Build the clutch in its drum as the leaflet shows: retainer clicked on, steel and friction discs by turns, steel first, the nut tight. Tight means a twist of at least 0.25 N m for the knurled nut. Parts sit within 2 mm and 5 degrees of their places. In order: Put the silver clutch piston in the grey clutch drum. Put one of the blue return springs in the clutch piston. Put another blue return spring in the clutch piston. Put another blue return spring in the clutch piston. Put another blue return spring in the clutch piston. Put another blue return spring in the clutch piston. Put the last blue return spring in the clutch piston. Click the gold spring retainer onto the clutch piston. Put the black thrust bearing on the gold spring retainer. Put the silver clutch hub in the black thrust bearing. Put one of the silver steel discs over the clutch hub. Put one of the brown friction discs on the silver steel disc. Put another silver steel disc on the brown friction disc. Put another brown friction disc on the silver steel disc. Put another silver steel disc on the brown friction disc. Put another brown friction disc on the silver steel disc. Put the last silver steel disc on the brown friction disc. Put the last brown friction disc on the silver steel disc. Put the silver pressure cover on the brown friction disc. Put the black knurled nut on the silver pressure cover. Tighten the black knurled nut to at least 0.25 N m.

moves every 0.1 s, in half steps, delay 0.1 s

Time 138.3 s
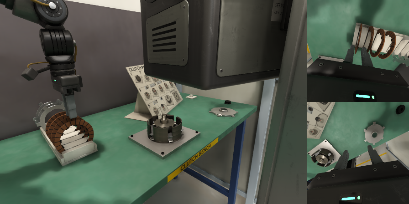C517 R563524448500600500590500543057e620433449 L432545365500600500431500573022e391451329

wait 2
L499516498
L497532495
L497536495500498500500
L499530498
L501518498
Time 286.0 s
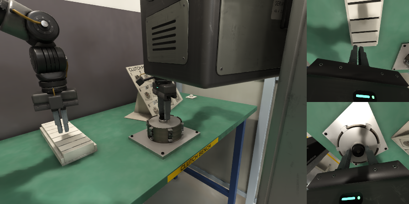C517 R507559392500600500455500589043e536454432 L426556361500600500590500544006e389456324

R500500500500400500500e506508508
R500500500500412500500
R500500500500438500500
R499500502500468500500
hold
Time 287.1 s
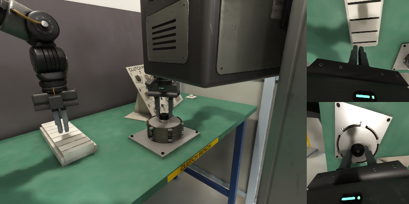C517 R507559392500600500406500535033e536453432 L426556361500600500590500544006e389456324

hold
hold
R501500498500516500500
R501500498500546500500
R500500500500576500500
R500500500500500500500
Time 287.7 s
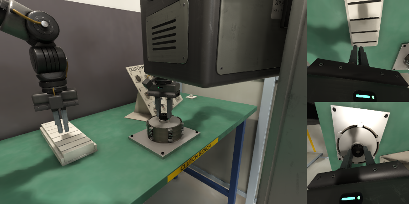C517 R507559392500600500415500552033e536454432 L426556361500600500590500544006e389456324

hold
hold
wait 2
R501500498500500500500
R501500498500504500500
R501500498500514500500
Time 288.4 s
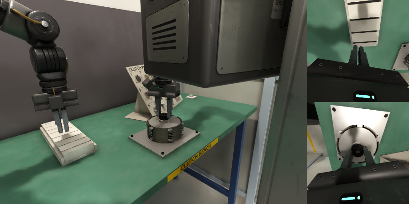C517 R507559392500600500412500547033e536455432 L426556361500600500590500544006e389456324

R500500500500534500500
R500500500500552500500
R502500501500562500500
R502500501500558500500
R502500501500538500500
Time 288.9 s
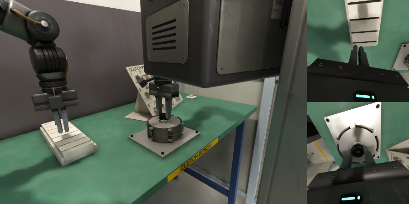C517 R506559392500600500434500575033e536456433 L426556361500600500590500544006e389456324

hold
hold
hold
hold
R501500498500508500500
R501500498500516500500e497494497
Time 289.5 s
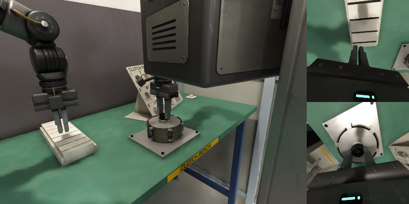C517 R507559392500600500443500582033e537457433 L426556361500600500590500544006e389456324

R501500498500534500500
R502500499500550500500
R502498499500560500500
R502498499500558500500
R501498498500538500500
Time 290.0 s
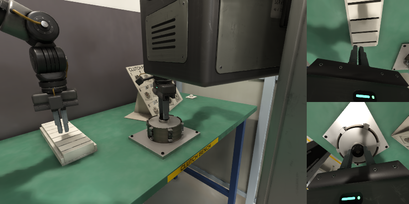C517 R506559392500600500476500597033e537458433 L426556361500600500590500544006e389456324

hold
R501500498
hold
hold
R501500498500502500517
hold
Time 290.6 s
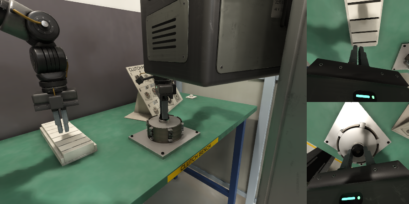C517 R506559392500600500487500599033e537459434 L426556361500600500590500544006e389456324

hold
hold
R502490501
R501476502
R501458502500502500500
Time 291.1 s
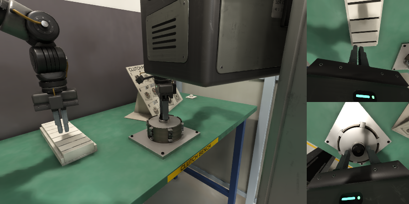C517 R507558391500600500487500599050e537458434 L426556361500600500590500544006e389456324

R500442500500506500500
R507440506500514500500
R514450517500526500500
R526466533500534500500
R536476546500538500500
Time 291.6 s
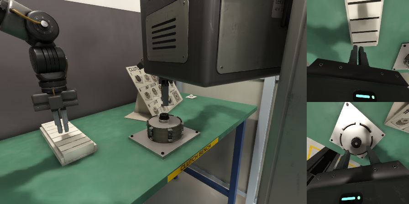C517 R508545394500600501501499600050e541448435 L426556361500600500590500544006e389456324

R547484560500538500500
R555490568500538500500
R562496574500538500500e589492545
R566500580500538500500e598494543
R567502584500538500500e599498538
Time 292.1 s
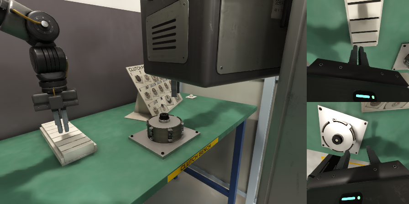C517 R521542410500600500534500594050e559445446 L426556361500600500590500544006e389456324

R566504582500536500500e601502534
R564504581500538500500e598504527
R560502574500538500500e591502518
R554500566500536500500
R544498555500534500500
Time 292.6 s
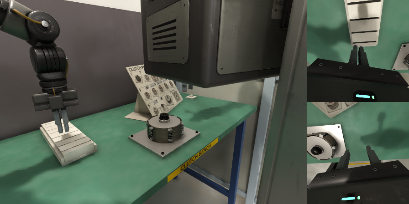C517 R538543430500600500563500578050e584445454 L426556361500600500590500544006e389456324

R533496543501528498500
R523496528501518498500
R512496516500510500500
R505498506500506500500
hold
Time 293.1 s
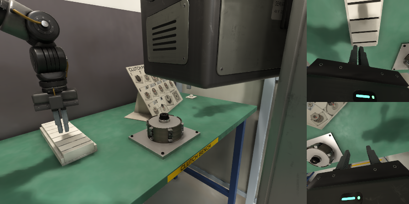C517 R544542439500600500576500565050e596446455 L426556361500600500590500544006e389456324

hold
R490502485
R478504469
R459506448
R443506431
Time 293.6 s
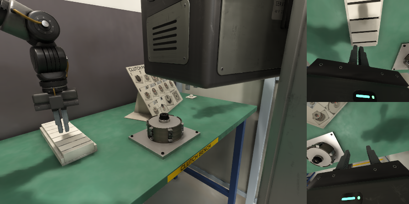C517 R541542435500600500577500564050e593446455 L426556361499600500590500544006e389456324

R434506418
R433506416e391502474
R434506414
R434506414
R434508412
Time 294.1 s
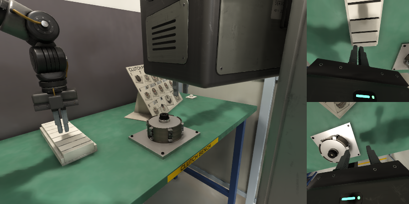C517 R525544414500600500577500564050e568447450 L426556361500600500590500544006e389456324

R434512414
R437522417
R443532425
R461542449
R479548473
